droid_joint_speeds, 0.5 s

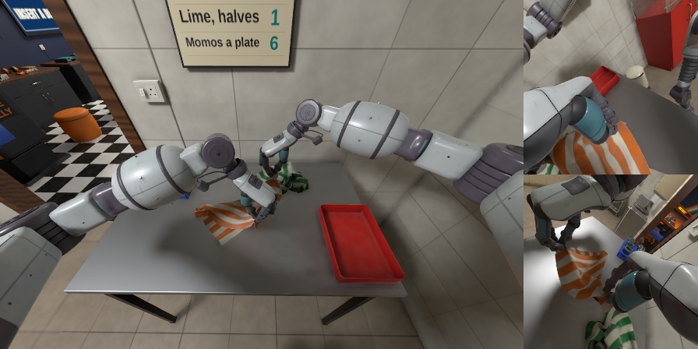R joints 95 40 -81 94 106 -64 -46, 684 -46 1039, 1 0 -100, -7 100 0, 0, tips 23 54 151, 34 68 154, 5 65 153. L joints 72 41 -61 120 92 -76 -38, 491 8 1015, 0 0 -100, 30 96 0, 0, tips 21 -43 152, 30 -58 153, 8 -57 152. Torso joints 522. Base. Head 0 43. Camera 168 0 1501, 73 0 -68, 0 -100 0

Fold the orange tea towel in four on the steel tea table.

[0.21, 0.11, 0.10, 0.06, 0.15, -0.21, 0.10, 1.00, 0.000, 0.000, 0.000, 0.000, 0.000, 0.000, 0.000, 0.000, 0.000, 0.31, -0.18, 0.09, 0.13, 0.07, -0.11, 0.56, 1.00, 0.000, 0.000, 0.000, 0.000, 0.000, 0.000, 0.000, 0.000, 0.000, 0.001, 0.000, 0.000, 0.000, 0.00, 0.00]
